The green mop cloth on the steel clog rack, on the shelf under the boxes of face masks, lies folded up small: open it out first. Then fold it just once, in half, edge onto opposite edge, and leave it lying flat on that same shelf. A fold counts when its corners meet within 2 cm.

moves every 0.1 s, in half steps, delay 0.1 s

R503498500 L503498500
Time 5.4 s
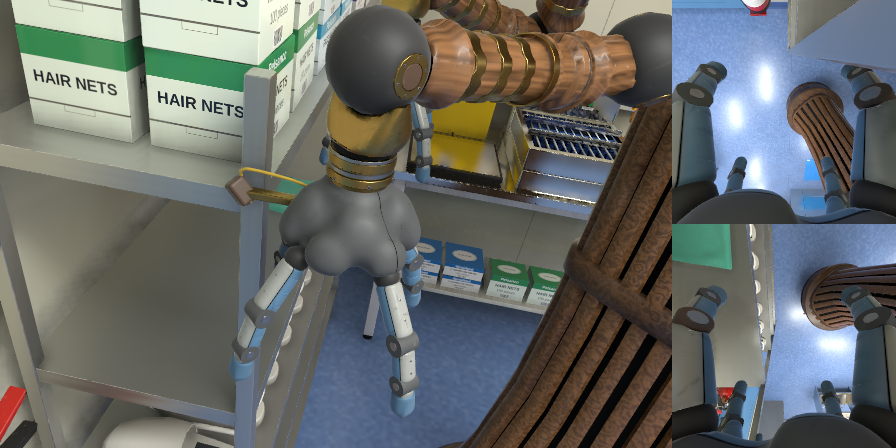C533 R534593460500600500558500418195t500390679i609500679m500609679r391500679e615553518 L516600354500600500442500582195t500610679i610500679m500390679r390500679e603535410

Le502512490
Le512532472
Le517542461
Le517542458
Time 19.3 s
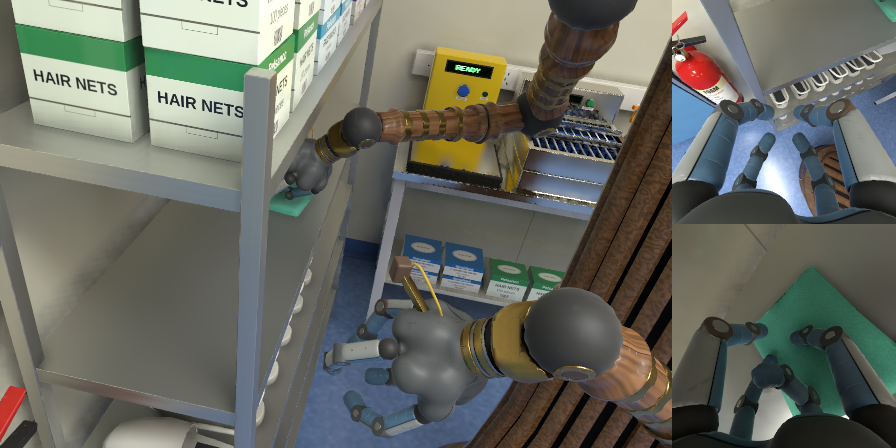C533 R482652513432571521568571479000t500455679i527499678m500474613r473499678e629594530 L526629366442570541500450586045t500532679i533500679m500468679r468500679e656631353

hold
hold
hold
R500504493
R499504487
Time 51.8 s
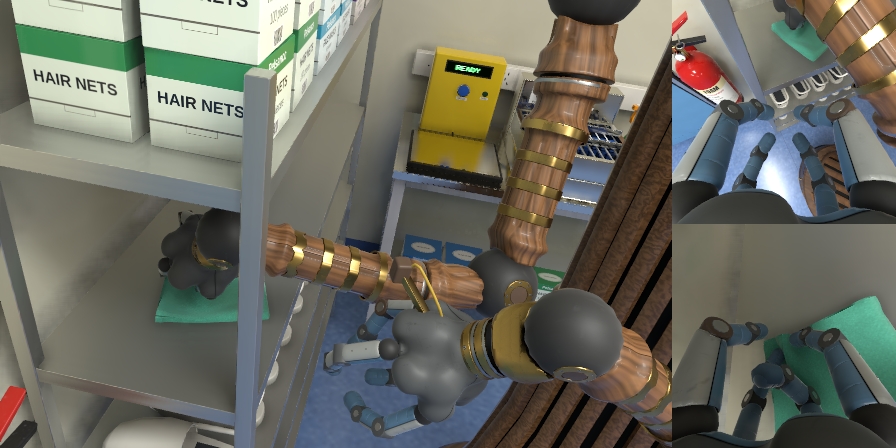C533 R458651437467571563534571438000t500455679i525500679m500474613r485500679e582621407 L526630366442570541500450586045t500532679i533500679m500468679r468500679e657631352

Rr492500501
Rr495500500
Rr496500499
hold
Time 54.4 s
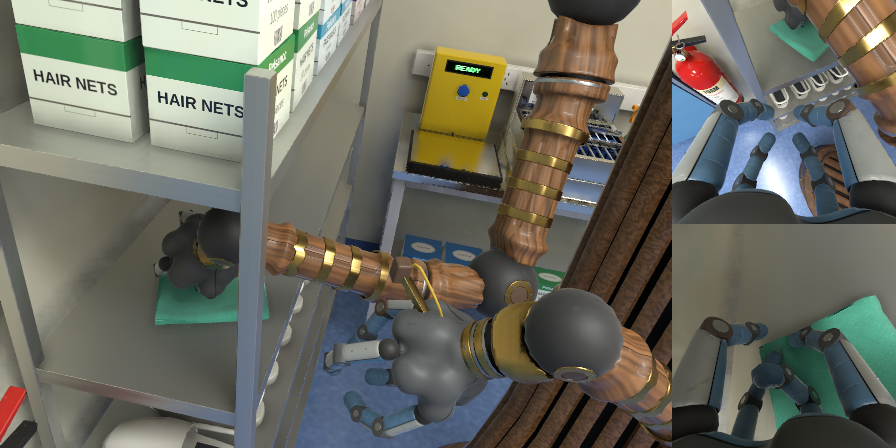C533 R458651437467571562533571438000t500455679i525500679m500474613r478500678e582622408 L526630366442570541500450586045t500532679i533500679m500468679r468500679e657631352

Rr495500501
hold
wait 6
R503500502
hold
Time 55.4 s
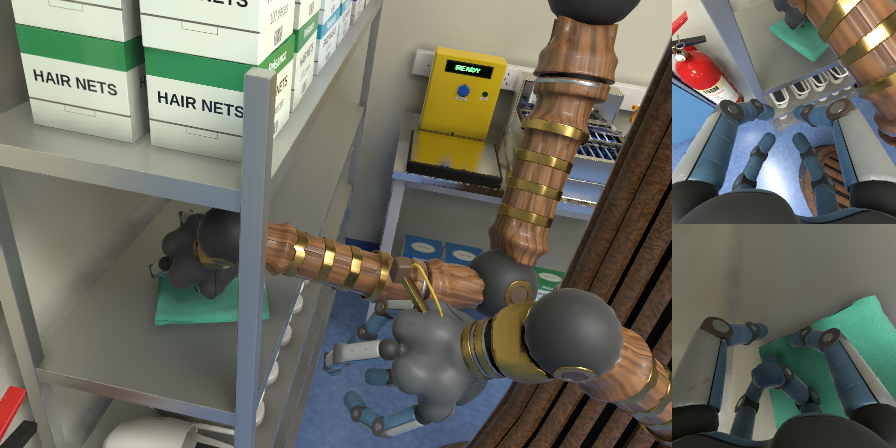C533 R458651437467571562533571438000t500455679i525500679m500474613r474500679e582622408 L526630366442570541500450586045t500532679i533500679m500468679r468500679e657631352

hold
R503498500
hold
hold
Rr504500500
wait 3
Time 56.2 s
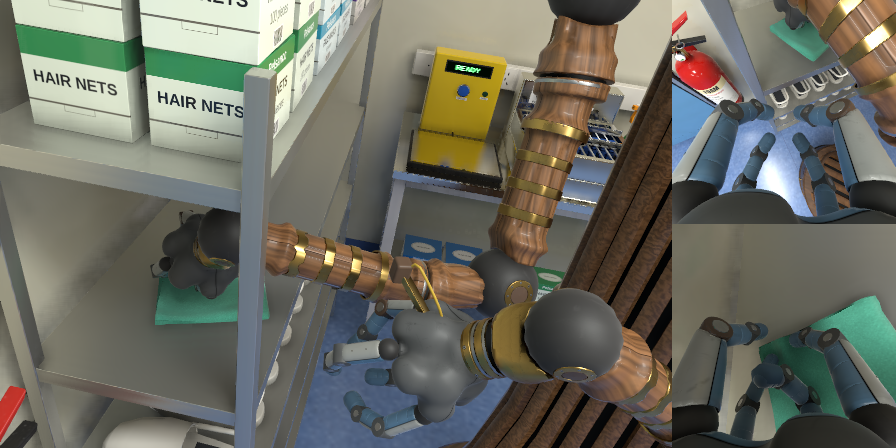C533 R458651438467571562533571438000t500455679i525499679m500474613r476500679e583622408 L526630366442570541500450586045t500532679i533500679m500468679r467500679e657631352

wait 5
Rr493500500
hold
hold
hold
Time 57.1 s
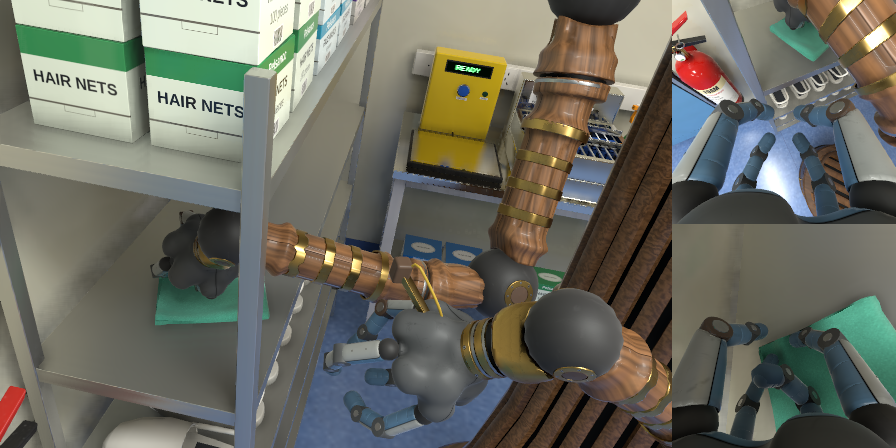C533 R458651438467571562533571438000t500455679i525499679m500474613r472500679e583622408 L526630366442570541500450586045t500532679i533500679m500468679r467500679e657631352

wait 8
L503500500
hold
hold
hold
Rr507500500
hold
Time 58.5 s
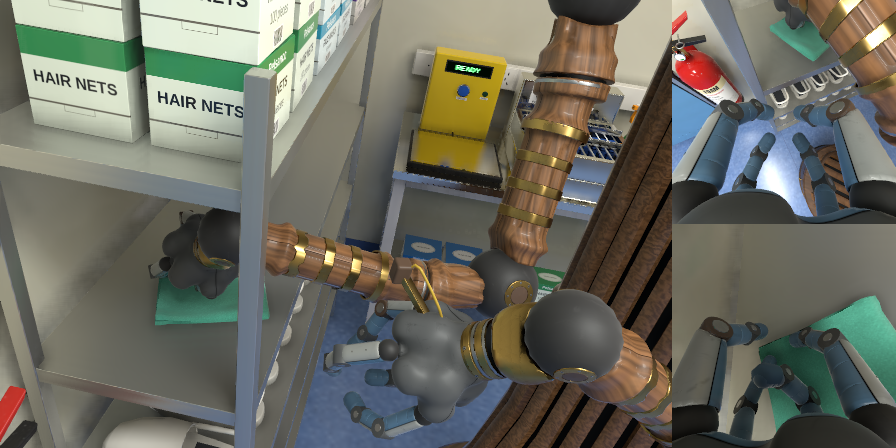C533 R458651438467571562533571438000t500455679i525499679m500474613r471500679e583622408 L526630366442570541500450586045t500532679i533500679m500468679r468500679e657631352

hold
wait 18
R502500501 L502500501
hold
hold
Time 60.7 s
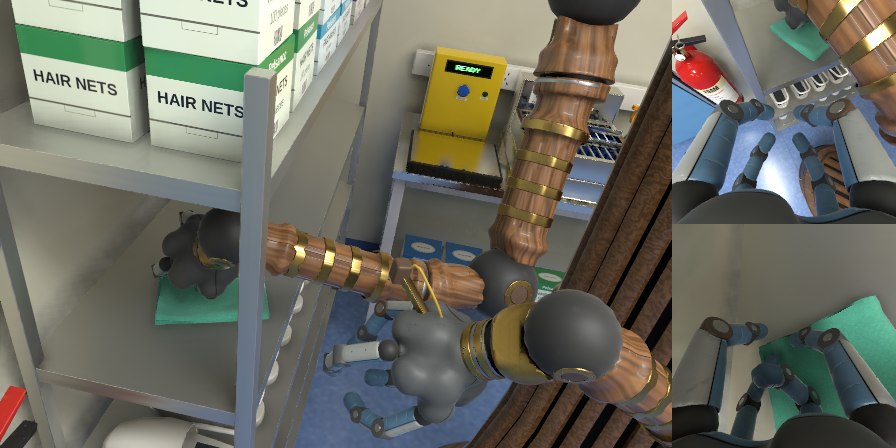C533 R458652438467571562533571438000t500455679i525499679m500474613r477500679e583622408 L526630366442570541500450586045t500532679i533500679m500468679r468500679e657631352

hold
R503498500499502502500
R503498500498504503500
hold
R502500501500502503500
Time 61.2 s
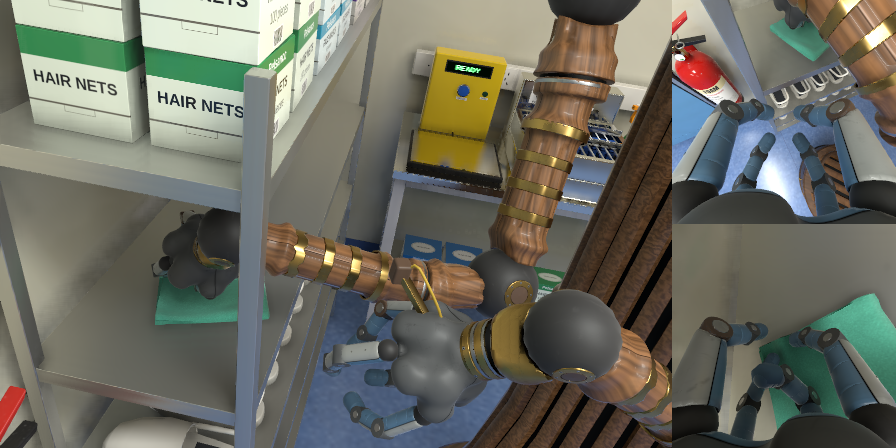C533 R458651437467571562531571436000t500455679i525499679m500474613r477500679e583622408 L526630366442570541500450586045t500532679i533500679m500468679r467500679e657631352

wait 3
R503498500
hold
R502498501
hold
hold
Rr492500500
hold
